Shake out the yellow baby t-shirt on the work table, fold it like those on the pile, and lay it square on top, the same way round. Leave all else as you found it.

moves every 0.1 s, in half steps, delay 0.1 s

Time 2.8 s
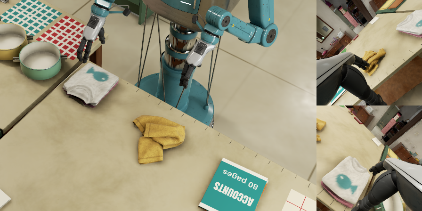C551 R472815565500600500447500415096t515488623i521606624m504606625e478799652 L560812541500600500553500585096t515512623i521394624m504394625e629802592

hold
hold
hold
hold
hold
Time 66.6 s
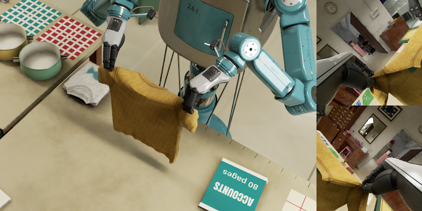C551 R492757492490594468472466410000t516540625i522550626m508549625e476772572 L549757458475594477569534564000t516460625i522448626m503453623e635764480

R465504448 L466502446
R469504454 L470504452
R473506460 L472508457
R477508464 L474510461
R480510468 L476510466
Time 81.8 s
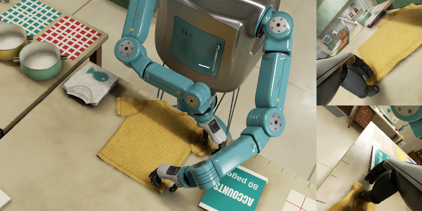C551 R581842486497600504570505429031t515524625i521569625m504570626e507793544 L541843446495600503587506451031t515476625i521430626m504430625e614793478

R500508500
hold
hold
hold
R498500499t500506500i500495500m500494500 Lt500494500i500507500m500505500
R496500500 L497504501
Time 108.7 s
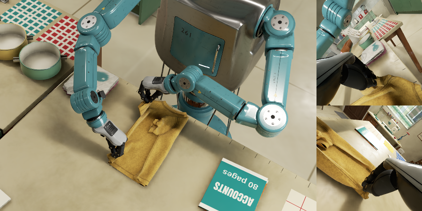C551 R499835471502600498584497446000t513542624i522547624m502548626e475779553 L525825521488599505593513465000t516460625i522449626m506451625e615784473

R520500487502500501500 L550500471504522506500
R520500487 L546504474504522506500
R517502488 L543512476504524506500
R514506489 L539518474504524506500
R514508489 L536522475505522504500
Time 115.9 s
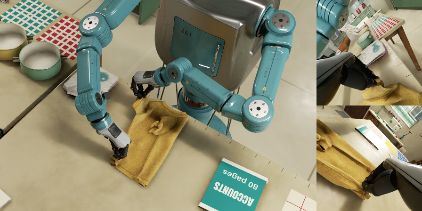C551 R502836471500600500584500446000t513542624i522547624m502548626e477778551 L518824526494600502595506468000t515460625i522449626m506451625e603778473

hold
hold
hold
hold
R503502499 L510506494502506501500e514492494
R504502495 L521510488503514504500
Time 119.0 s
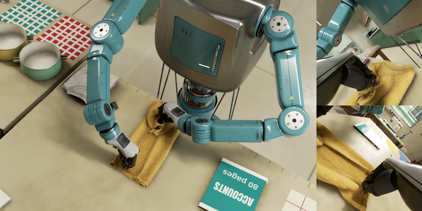C551 R509841466500600500584500446000t513542624i522547624m502548626e487779545 L541839512473590533558543431000t515460625i522449626m506451625e634789476

hold
hold
hold
R502500496 L504498497
R504502495t504521490i498489494m503495495 L505496494t502477489i497514493m499503497e503492495
R507500495t502499498i499507500m502510499 L506496492t500499497i499494500m498489500
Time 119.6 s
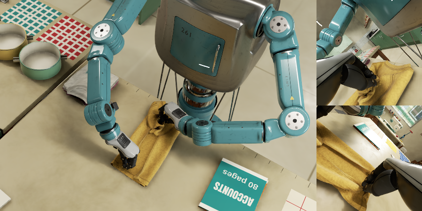C551 R509841465500600500584500446000t513542624i522547624m502548626e487779545 L541839511472590534558544431000t515460625i522449626m506451625e635789476

R509500495t502483501i501521501m501517500 L507498490t501515500i501484500m499482501
R509498495t505481501i502521501m501516499 L507496490t502518500i503479500m500480501
R508498497t503483501i502518500m501513500 L510494489i502485499m500488501
R506486496t501494500i501506500 L515494483t500506500i501495499m500496500
R506474496m500502500 L520496472i500501500
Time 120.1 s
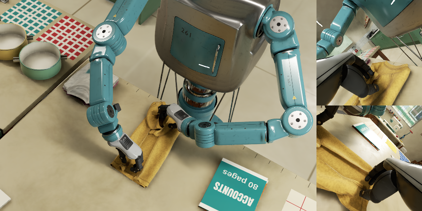C551 R511841464500600500584500446025t515527624i521567625m504566625e489779544 L543838509472590534558544431027t515473624i521431626m504432625e637787475

R504464495i500499500 L526496466
R504460497500502500500 L528494465498496499500
R499458502500508500500e471480510 L528492469496488494500
R498462508500514500500e460482518 L527490476495482491500
R495464515500516500500 L525486481495478491500
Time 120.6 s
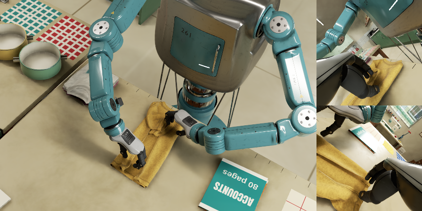C551 R513832463500600500583500444032t516523624i521570625m504570625e485775544 L550836501472591532561542433031t515477624i521430626m504430625e643784476

R495466520500516500500 L524482483495476491500
R492466525500516500500 L522480486494476490500
R490466531501516498500 L521478488494476490500e536460500
R485470540501514498500 L518474486494476490500
R483472545500514500500 L516472486494476490500
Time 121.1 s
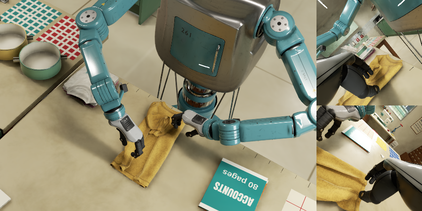C551 R511822469500600500574500433032t516523624i521570625m504570625e473772552 L556832496474594521577533446031t515477624i521430626m504430625e654776476

R484474552500516500500 L515470487495478491500
R483478558501516498500 L515470492495478491500
R480480564501514498500 L512468493494476490500
R478482565500514500500e457482561 L510464494494476490500
R477484571502516501500 L506462496494478488500
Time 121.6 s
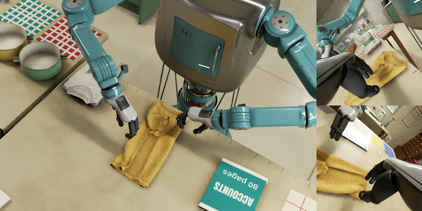C551 R507816481500600499565500424032t516523624i521570625m504570625e460769566 L560825493479597512589524460031t515477624i521430626m504430625e661767477

R478486574503516499500 L504464500496478489500
R478488563501512498500 L502470501495482491500
R482492547500506500500 L499478502496486494500
R490498524502502501500 L498488499
R497500507
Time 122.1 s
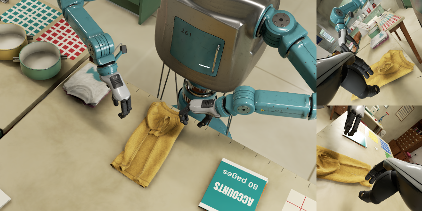C551 R500812500500600499554499416032t516523624i521570625m504570625e451766582 L562816492486599503596514478031t515477624i521430626m504430625e662762477

L500500500
hold
R504500502t499503500i500498500m500498500
R516500512t499509500i500492500m500492500
R534500526500498500500t500512500i500489500m500489500
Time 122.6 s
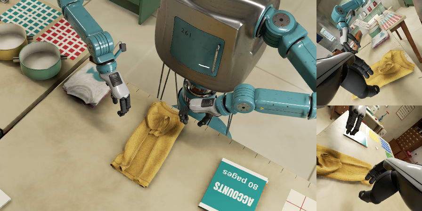C551 R500812501500600500554500416031t515524624i521570625m504569625e451766583 L562815492487599503597514479031t515477624i521430626m504430625e662762477

R550508533500494500500t500506500i500494500m500495500
R559516538500492500500t501508497i499495498m500498499
R560520542501492498500t500501500i500498500m500498500
R557518543501492498500t500504499i500498500m500499500
R554520540500492500500t501513495i500491497m500495498e504510495
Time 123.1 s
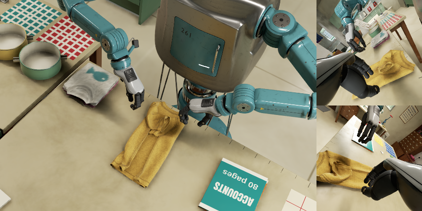C551 R513815510500600500558500419009t516536623i521559624m504560625e451768584 L562815492487599503597514479031t515477624i521430626m504430625e662762477

R552522534500492500500t500499501i500500501m500499501
R548524530500492500500t500501500i500499500m500499500
R544526528500494500500t501510496i499493497m500497498
R542530527500494500500t500499501i500499500m500499500
R540536528501492498500t501506498i500495499m500497500
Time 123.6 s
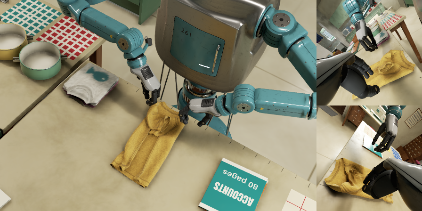C551 R526821519500600500563500423000t516542622i521554624m504557624e453773582 L562815492487599503597514479031t515477624i521430626m504430625e662762477

R535548524500492500500t502514494i499489496m500495499
R529556518500494500500t500495502i500503501m500501501
R516562512
R501560507
R494550504
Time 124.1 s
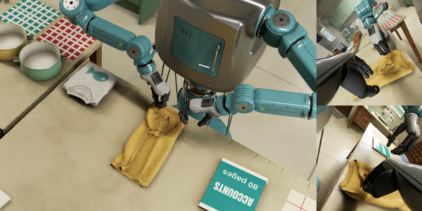C551 R534834524500600500568500426000t515540623i521555625m504556625e457782582 L562815492487599503597514479031t515477624i521430626m504430625e662762477

R495534502
R497518501
R500506500
hold
hold
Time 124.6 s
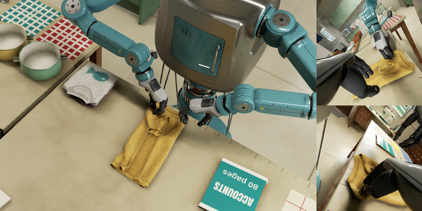C551 R533842525500600500568500426005t515537624i521557625m504557625e458786584 L562815492487599503597514479031t515477624i521430626m504430625e662762477

R500482500t500497500i500503500m500503500
R500466500t500491500i500508500m500508500
R498452499500504500500t500487500i500513500m500512500e491474491
R495448502500510500500i500510500m500510500e489474495
R484450510500518500500e486478511
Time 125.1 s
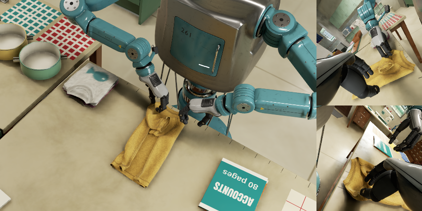C551 R533836525500600500567500426020t515530624i521564625m504564625e457783583 L562815492487599503597514479031t515477624i521430626m504430625e662762477

R472456522500522500500
R459460534500524500500
R455466538500522500500
R464480529502516501500
R482494514
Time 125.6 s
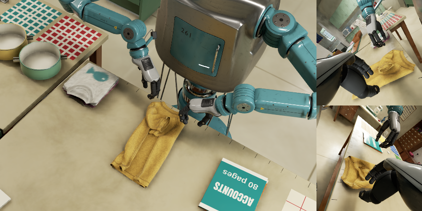C551 R524824532500600499550499414031t515524624i521570625m504570625e452777593 L562815492486599503597514479031t515477624i521430626m504430625e662762477

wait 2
R500500500
hold
L499502502t500502500i500498500m500498500
L492508512501506503500
L483516525502512505500
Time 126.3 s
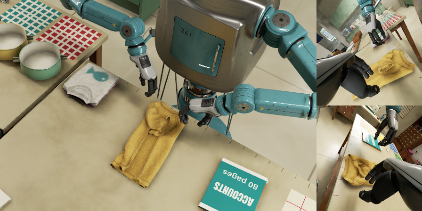C551 R523823533500600500549500413031t515524624i521570625m504570625e451776596 L562815492486599503597514479032t515477624i521430626m504430625e662762477

L475528539503518508500
L470536548505524509500e460522485
L467538549505526509500
L468540542503526508500
L466544537502524510500
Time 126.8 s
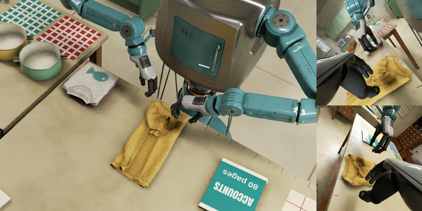C551 R523823533500600500549500413031t515524624i521570625m504570625e451776596 L555822502481598509590521463035t515478624i521428626m504428625e654767474

L463546531504524511500
L465550527505522509500
L469552523505520507500
L476544517504514506500
L482530509502510505500
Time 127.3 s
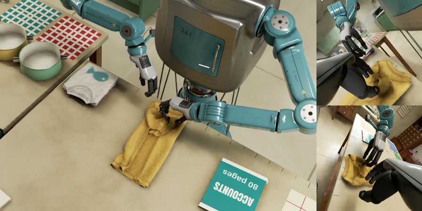C551 R523823533500600500549500413031t515524624i521570625m504570625e451776596 L546835511476596517579529446035t515478624i521428626m504428625e642778472

L491516505
L497506501500502500500
hold
hold
hold
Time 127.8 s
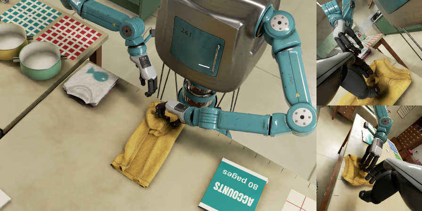C551 R523823533500600500549500413031t515524624i521570625m504570625e451776596 L543839512475595519575531442035t515478624i521428626m504428625e639782473

hold
Lt500495500i500506500m500505500
hold
Lt500495500i500506500m500505500
Lt500496500i500506500m500505500
Lt500496500i500506500m500505500
Lt500496500i500506500m500505500
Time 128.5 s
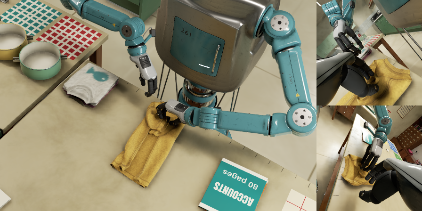C551 R523823533500600500549500413031t515524624i521570625m504570625e451776596 L543839512475595519575531442023t515473624i521436626m504434625e639782473

Lt500496500i500506500m500505500
Lt500496500i500506500m500505500
Lt500496500i500507500m500505500
Lt500495500i500507499m500505500
Lt499495500i500507499m500505500
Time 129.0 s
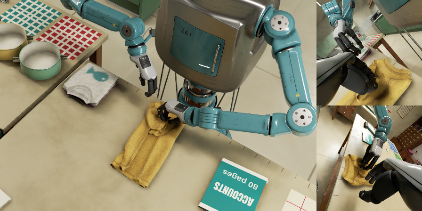C551 R523823533500600500549500413031t515524624i521570625m504570625e451776596 L543839512475595519575531442009t516467624i521444626m504441625e639782473

Lt499495500i500506499m500505500
Lt500495500m500505500
Lt500493500m500505500
Lt500492500m500506500
Lt501494498m500502499
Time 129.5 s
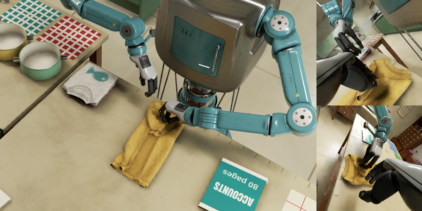C551 R523823533500600500549500413031t515524624i521570625m504570625e451776596 L543839512475595519575531442000t515463625i522450626m504449626e639782473

Lt501489496i499507497m500504498
Lt502485495i498510496m500505497
hold
hold
hold
L504500497502502501500t503480493i499513495m501506497
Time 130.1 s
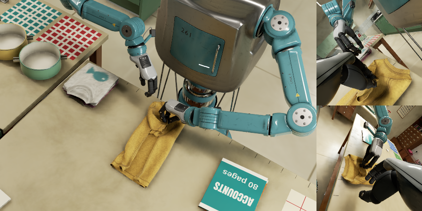C551 R523823533500600500549500413031t515524624i521570625m504570625e451776596 L543839512475595519575531442000t514462626i521450625m504451626e639782473

L508502493503502504500t503475490i499516493m501508496
L512504488503504504500
L512504488505506504500
L512504488505506504500i500516493
L512504488504506506500
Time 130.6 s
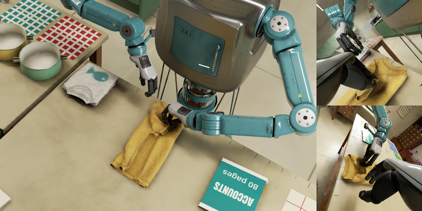C551 R523823533500600500549500413031t515524624i521570625m504570625e451776596 L545840510473594523572535441000t513462625i519450625m503451626e641783474

L514504489504506506500
L514504489505506504500
L512502490505504504500
L508502493503502504500
hold
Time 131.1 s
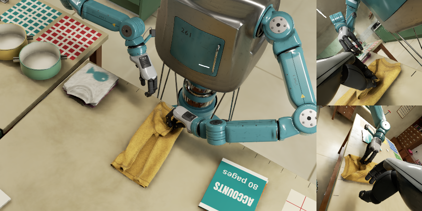C551 R523823533500600500549500413031t515524624i521570625m504570625e451776596 L549841507470591527568541439000t514461625i522452625m503451626e645786477

L501500498
hold
L500500500
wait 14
L502498496t503477491i497512494m501507496
L503494495t503488495i498503498m501499498
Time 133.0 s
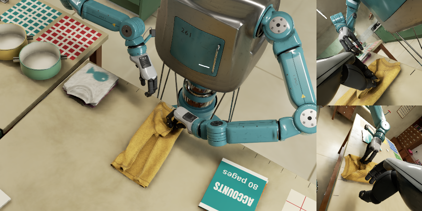C551 R523823533500600500549500413031t515524624i521570625m504570625e451776596 L549841507470591528567541439000t514461625i522452625m503451626e646786477

L505492494t502504499i500488501m501486500
L508490493t502514499i500482501m501481500
L508490493t502516500i499480500m500483500e504488495
L509490491i499488499m500492499
L516488486t500504500i499496500m500498500
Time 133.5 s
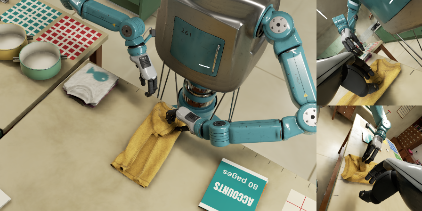C551 R523823533500600500549500413031t515524624i521570625m504570625e451776596 L550839505470591528567541439022t515471624i522435626m504433626e647784477

L524484478
L531478477498492495500
L533472478495484491500
L532472480494478486500
L530474484492476485500
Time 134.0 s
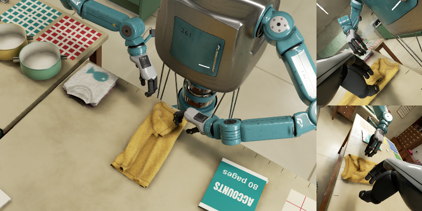C551 R523823533500600500549500413031t515524624i521570625m504570625e451776596 L557834500471593524572538442029t516475624i521431626m504431626e654779477

L526476488492474485500
L523476489492472485500
L520476490493472483500
L520478492493474483500
L517480497493474483500
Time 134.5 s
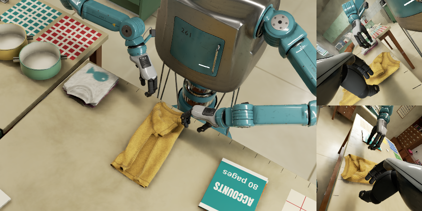C551 R523823533500600500549500413031t515524624i521570625m504570625e451776596 L565827496482598510590521461029t516475624i521431626m504431626e663768479

L513480504494474486500
L508484506494478488500
L505488504495484491500e497488496
hold
L500496500
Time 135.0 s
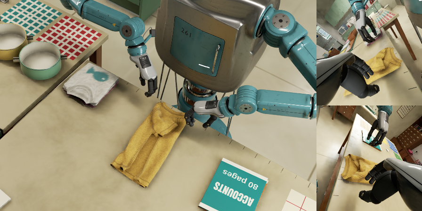C551 R523823533500600500549500413031t515524624i521570625m504570625e451776596 L568823496491600502597509478029t516475624i521431626m504431626e665764479

hold
hold
L500502500500498500500
R500502500
Re504490506 Le499492502
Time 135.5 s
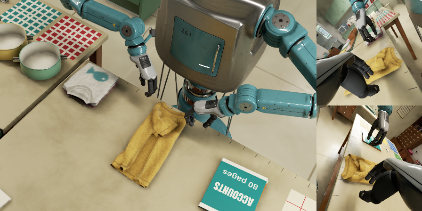C551 R523823533500600500549500413031t515524624i521570625m504570625e451776596 L568823496491600502597509479029t516475624i521431626m504431626e665764479

Re506482510 L500502500e498484504
Re509478513 Le496480505
Re509480513 Le496480505
Re511478514 Le495476506
Re510476512 L500500500e495476506
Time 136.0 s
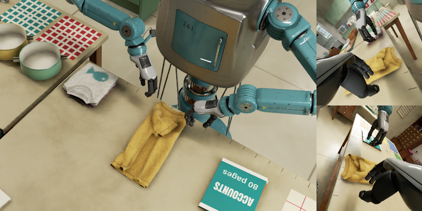C551 R523823533500600500549500413031t515524624i521570625m504570625e452772598 L568823496492600502597509479029t516475624i521431626m504431626e664760480

Re509476509 Le496478505
R500500500e507482508 Le496482505
R500498500e505486507 L500498500e498486504
Re503492504 Le499492502
hold
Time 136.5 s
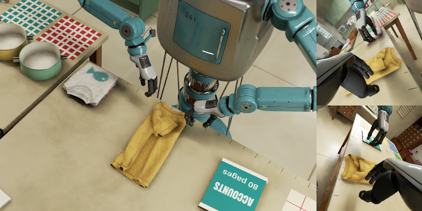C551 R523823533500600500549500413031t515524624i521570625m504570625e455766600 L568822496491600502597509479029t516475624i521431626m504431626e663755481

hold
hold
hold
hold
R506504501498502499500 L497506512500496500500t500501500i500499500m500499500
R515510501496504498500 L491514527500488500500
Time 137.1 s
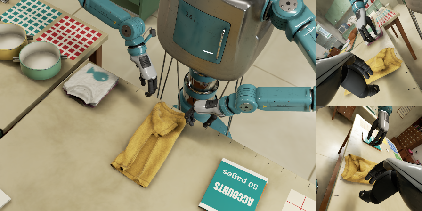C551 R523823533500600500549500413031t515524624i521570625m504570625e455766600 L568822496491600502597509479029t516475624i521431626m504431626e663754481

R523516502495504497500 L489520541500482500500
R528520502495504497500 L487522549500478500500
R531522504495504497500 L488522552500478500500
R531522504495506497500 L486522551500476500500
R531522504495506497500 L486524551500476500500
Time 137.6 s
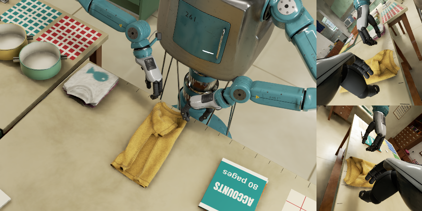C551 R529828533502600496546496411031t515524624i521570625m504570625e458773600 L565827507492600501599508494031t515476624i521430626m504430626e661764483

R530520503495506497500 L487522549499478502500
R523518502496504498500 L490518539497482501500
R515514501496502498500 L494512526498486499500
R506508501 L497506514
L500502504
